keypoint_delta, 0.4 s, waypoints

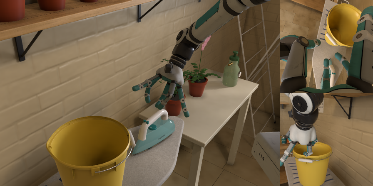R 73 529 853, -43 79 -44, -31 33 89, 57, tips 0 -39 147, 111 -36 131, 21 28 147, -21 28 147, -111 -36 131. Camera 1774, 1 50 87, 100 -2 0

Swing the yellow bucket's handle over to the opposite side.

R486519474429479527517515522t500502500i503499497m501501500r499501500l497499497
